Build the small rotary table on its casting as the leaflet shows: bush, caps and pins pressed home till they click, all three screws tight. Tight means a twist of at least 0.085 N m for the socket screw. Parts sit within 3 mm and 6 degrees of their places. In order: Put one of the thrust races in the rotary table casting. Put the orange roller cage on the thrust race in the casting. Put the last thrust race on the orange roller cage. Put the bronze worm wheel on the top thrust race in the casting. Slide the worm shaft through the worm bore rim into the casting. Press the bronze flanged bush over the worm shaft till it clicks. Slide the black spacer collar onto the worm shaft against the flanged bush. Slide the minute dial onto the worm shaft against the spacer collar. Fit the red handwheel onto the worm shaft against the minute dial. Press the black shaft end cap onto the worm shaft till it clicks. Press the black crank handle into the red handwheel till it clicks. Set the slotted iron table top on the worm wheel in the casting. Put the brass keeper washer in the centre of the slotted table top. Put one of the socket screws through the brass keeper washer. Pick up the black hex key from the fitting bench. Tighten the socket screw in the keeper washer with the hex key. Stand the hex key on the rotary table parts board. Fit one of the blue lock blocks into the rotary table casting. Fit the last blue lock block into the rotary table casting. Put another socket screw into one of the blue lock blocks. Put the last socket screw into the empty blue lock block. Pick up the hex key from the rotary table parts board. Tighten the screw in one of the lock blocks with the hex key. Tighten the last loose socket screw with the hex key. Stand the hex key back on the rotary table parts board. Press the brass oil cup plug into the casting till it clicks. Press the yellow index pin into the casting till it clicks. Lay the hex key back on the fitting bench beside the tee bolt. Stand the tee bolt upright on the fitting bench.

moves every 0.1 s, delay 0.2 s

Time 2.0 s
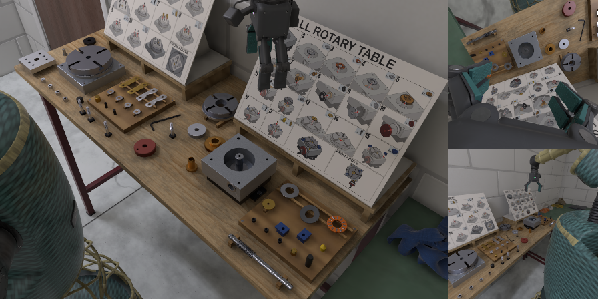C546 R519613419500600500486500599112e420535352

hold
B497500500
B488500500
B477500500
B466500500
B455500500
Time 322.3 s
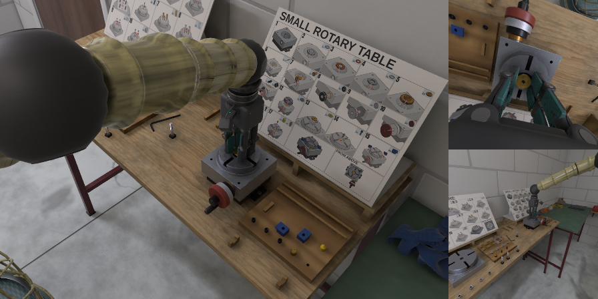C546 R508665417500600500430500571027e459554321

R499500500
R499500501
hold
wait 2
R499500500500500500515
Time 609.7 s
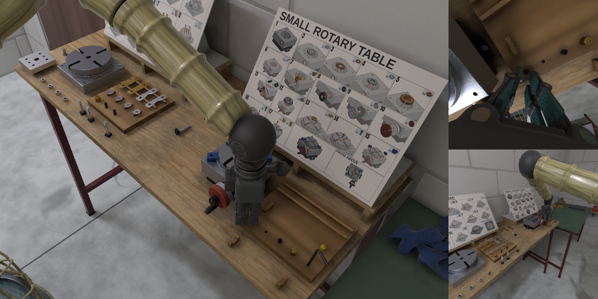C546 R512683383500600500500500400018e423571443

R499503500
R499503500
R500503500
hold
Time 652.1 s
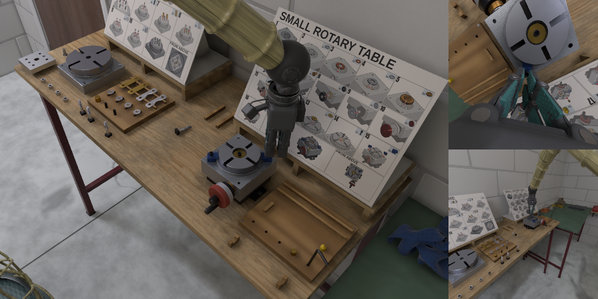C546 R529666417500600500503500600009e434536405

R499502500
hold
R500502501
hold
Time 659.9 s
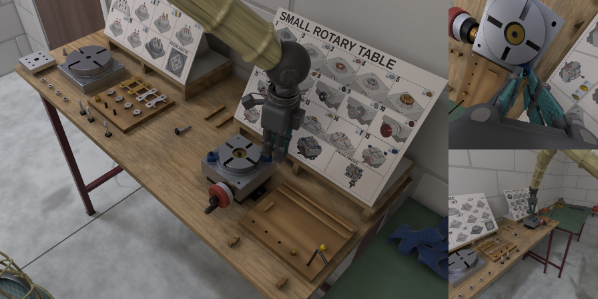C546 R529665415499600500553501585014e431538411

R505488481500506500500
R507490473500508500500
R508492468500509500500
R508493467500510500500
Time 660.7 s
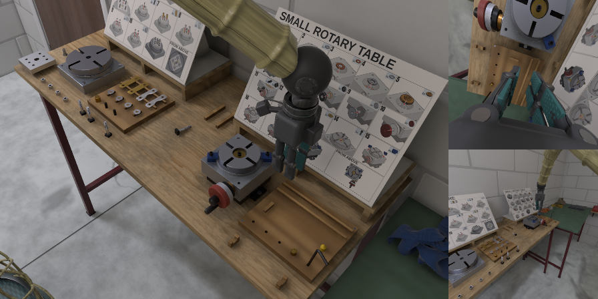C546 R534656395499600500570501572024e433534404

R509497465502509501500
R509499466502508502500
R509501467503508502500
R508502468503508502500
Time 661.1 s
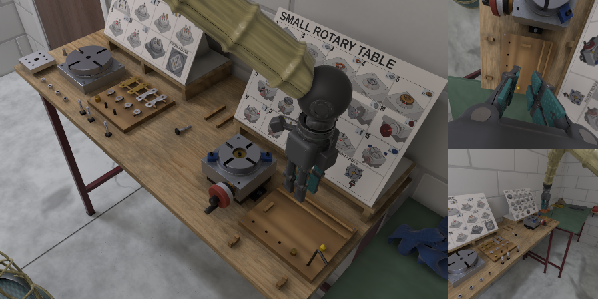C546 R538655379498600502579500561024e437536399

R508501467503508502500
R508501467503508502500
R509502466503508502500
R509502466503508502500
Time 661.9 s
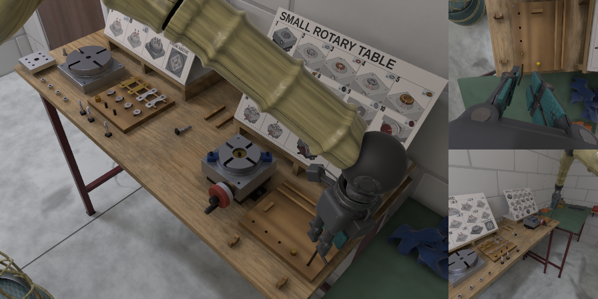C546 R547657350493599513591501541024e450541378

R499509500
R499506501
R499503501
hold
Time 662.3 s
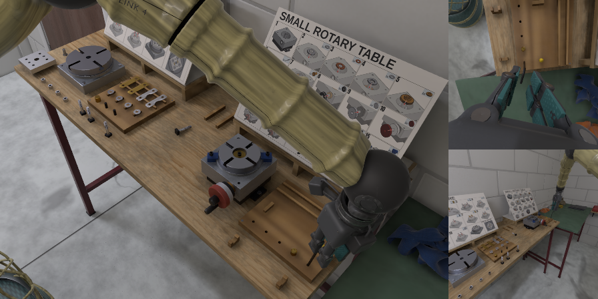C546 R547662348493599514592501539024e453544375

R499500502
hold
R499499501
hold
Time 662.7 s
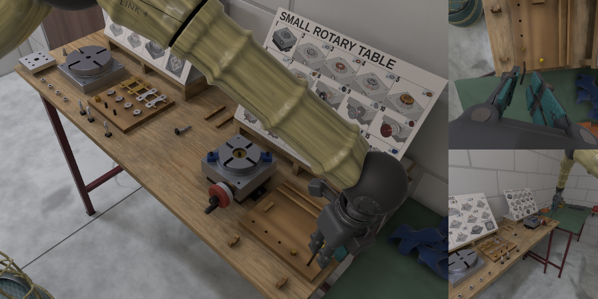C546 R547663349493599514592501539024e453544375

hold
hold
R498498501
hold
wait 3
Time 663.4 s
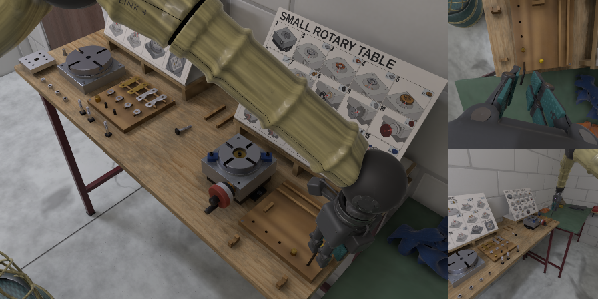C546 R547662349493599514592501539024e453544375

hold
R499499500
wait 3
R499501500500500500490
R499503500
R499506500
R499509501
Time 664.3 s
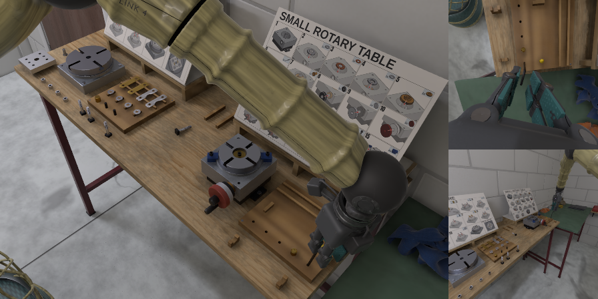C546 R546663349493599514592501539016e453544375

R498510501
R498509501
R498508502
R498508502
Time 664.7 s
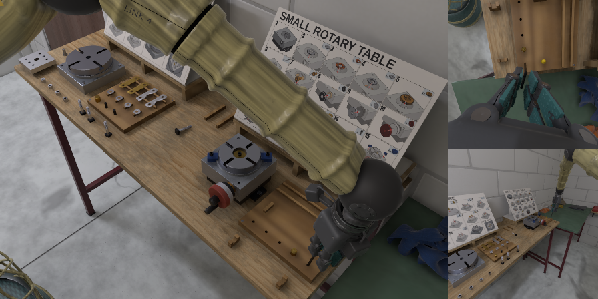C546 R546667349493599514592501539014e454546375

R499508502
R499507501
R499505501
R499503501
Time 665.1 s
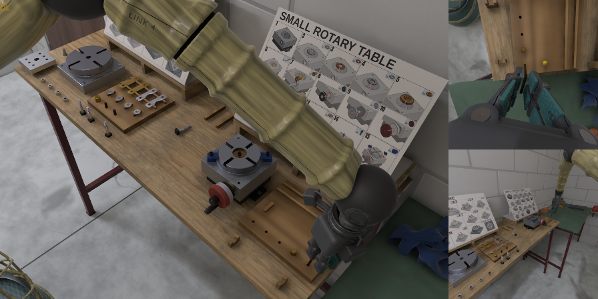C546 R546671350493599514592501539014e455548376

hold
hold
hold
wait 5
R499499500500500500486
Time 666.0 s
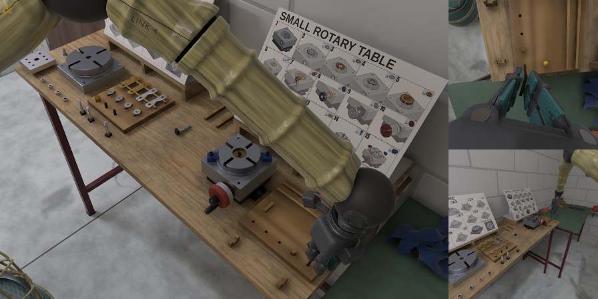C546 R546672350493599514592501539014e455549376

hold
hold
R499499501
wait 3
R498499501499500499500
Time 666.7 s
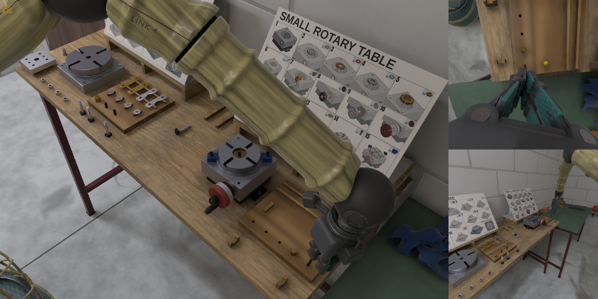C546 R546672350493599514592501539004e455549376

R498498502497500498500
R498498503496500498500
R498498503495500498500
R497498503495500498500
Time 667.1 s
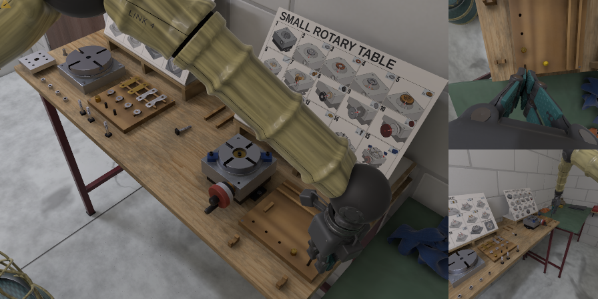C546 R545672350495599511592501539004e454548378

R497496503496500498500
R498496502496500498500
R498495502496499499500
R498496503497499499500
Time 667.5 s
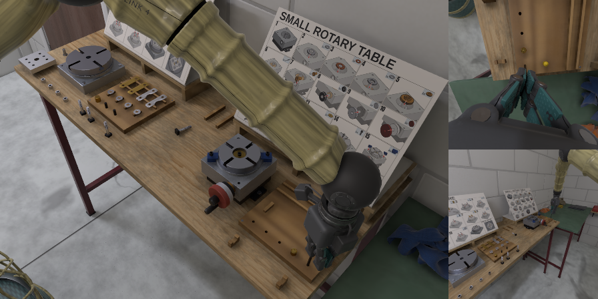C546 R545671351498600505592500538004e452547384

R498495503498500499500
R499493502498500499500
R499492501
R499493500
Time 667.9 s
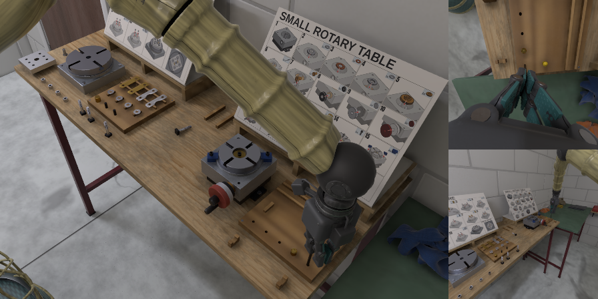C546 R544669352500600501592500539004e450547388

R500493500
R500493500
R500494500
R499496501
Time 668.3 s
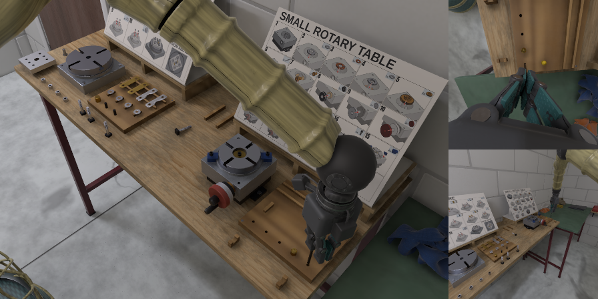C546 R544667353500600500592500539004e449546389

R499497501
hold
hold
hold
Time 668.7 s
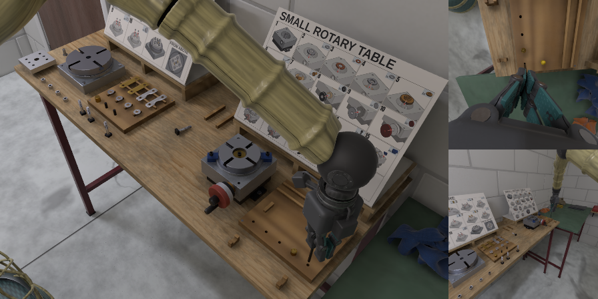C546 R544665353500600500592500539004e448545390

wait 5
R499498500
R499496500
R498493501
R498489502
R498486503
R498484504
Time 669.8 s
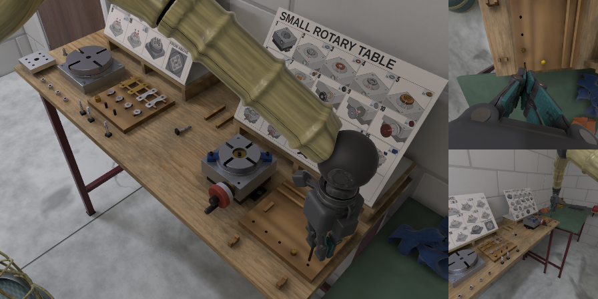C546 R544664353500600500592500539004e448544390

R498483507500499500500
R497482511500497501500
R495483517500495501500e490489505
R495486522500493500500
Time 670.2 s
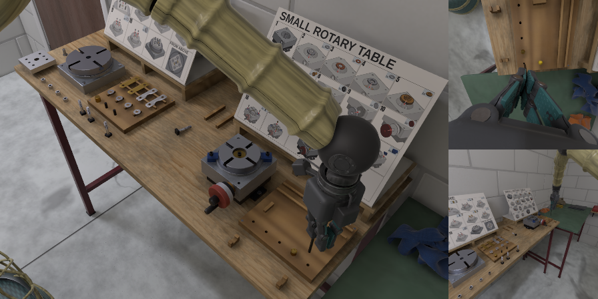C546 R544658355500600500592500540004e445541391

R494487525500492500500
R493488526500492500500
R494488527500492500500
R494489526500492500500
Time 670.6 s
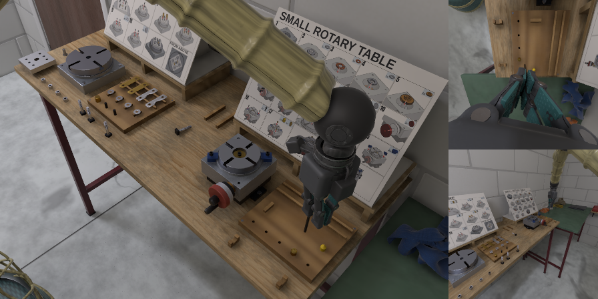C546 R542652363500600500588500548004e441536394

R494489527500491500500
R494490528500492500500
R494491528500493500500
R493493528501493500500
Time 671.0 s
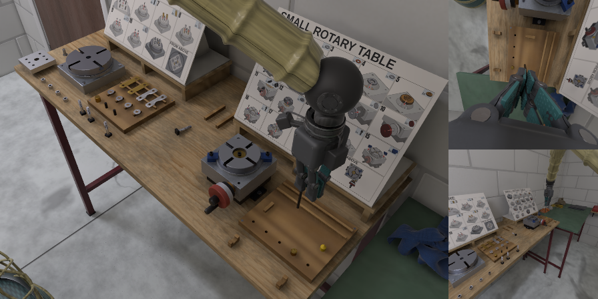C546 R539647375500600500581500559004e435533399

R492495528501494500500
R492496528500495500500
R492497528500495500500
R492498528500495500500
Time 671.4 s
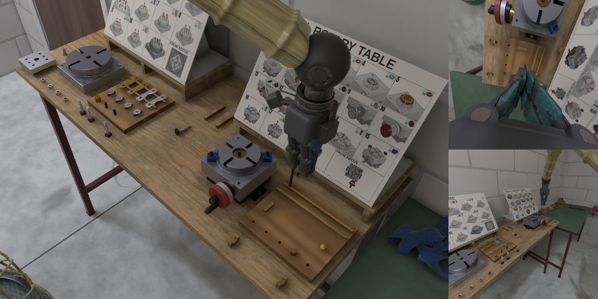C546 R537644387500600500574500567004e431531404

R492498528500495500500
R492498527500495501500
R492499527500495501500
R493501525501496500500
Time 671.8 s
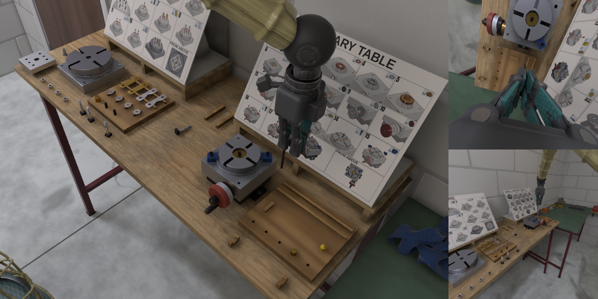C546 R533643399500600500569500573004e426531410

R494503518
R495504511500499500500
R497504507
R498504506
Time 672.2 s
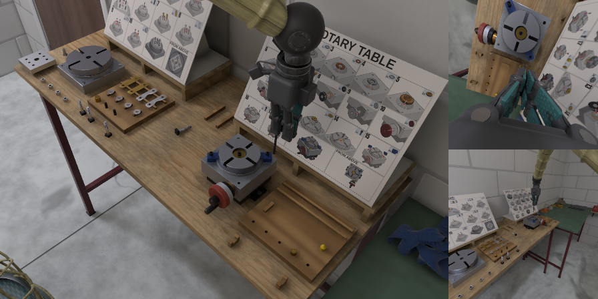C546 R530644410500600500565500576004e423531414

R498503504
hold
R499500500
hold
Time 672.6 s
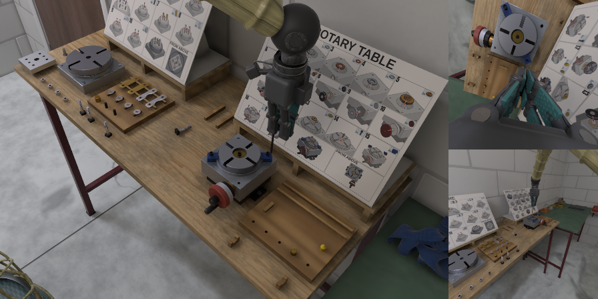C546 R529646412499600500564501577004e423532416

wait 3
R500499499
hold
hold
R499499502
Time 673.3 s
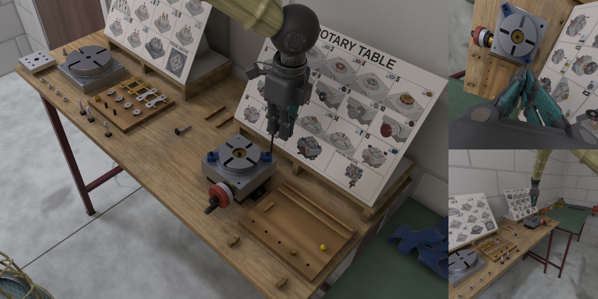C546 R529646412499600500564500577004e423532415

hold
hold
R499500501
R498501502
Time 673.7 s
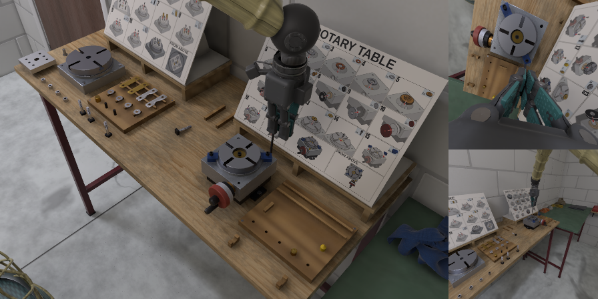C546 R529646412499600500564500577004e423532416

R498501503
R497501504
R497501504
R498502504
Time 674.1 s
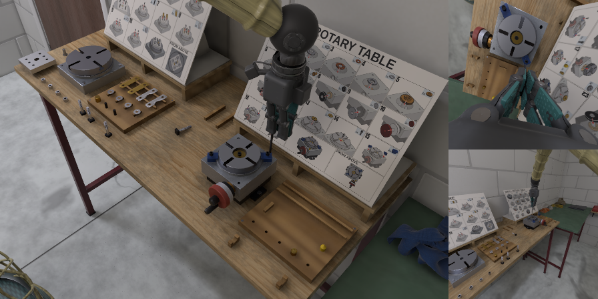C546 R529646413499600500564500577004e423533416

R499502503
R499502502
R499501501
hold
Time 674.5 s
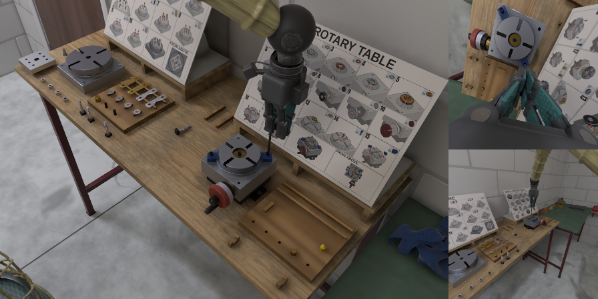C546 R528647415499600500564501577004e422533417

R499500500
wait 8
R499500500
hold
hold
R499500501
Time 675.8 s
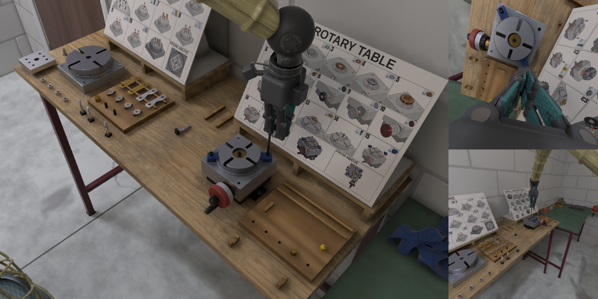C546 R528648415499600500564500577004e422533417

R499501501
R500501500
R500501500
hold
hold
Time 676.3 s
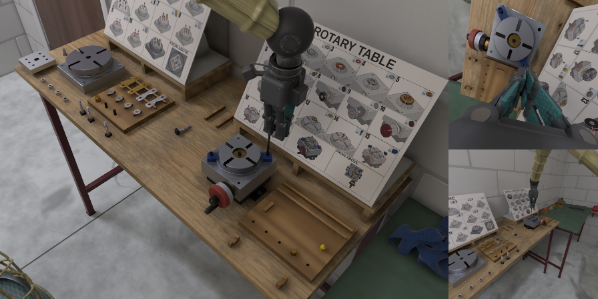C546 R528649415499600500564500577004e422534417

hold
hold
hold
hold
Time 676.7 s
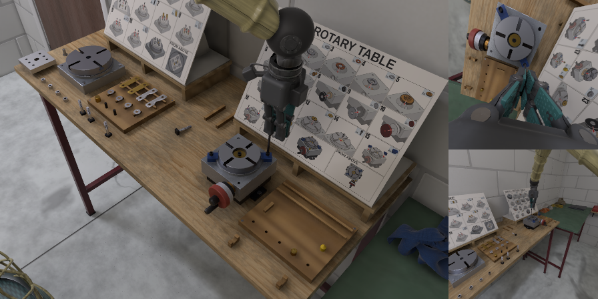C546 R528649415499600500564501577004e422534417

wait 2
R499501500500501500500
R499501500500503500500
R499501500500505500500
R499501500500507500500
R499501499501509500500
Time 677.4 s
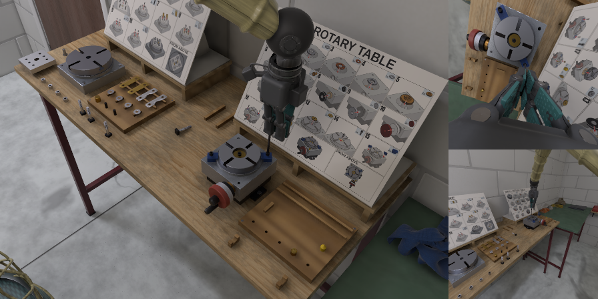C546 R528649415500600500566501575004e422534418

R498502499501510500500
R498502499500510500500
R498500500500510500500
R498499500500509500500
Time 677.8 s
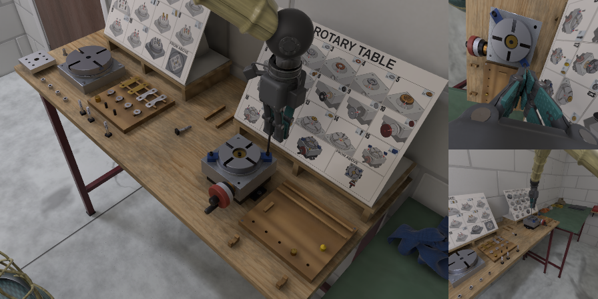C546 R528649414499600500575500566004e422535419

R498499500500509500500
R498500500500510500500e499500502
R498500500500510500500
R498500500500509500500
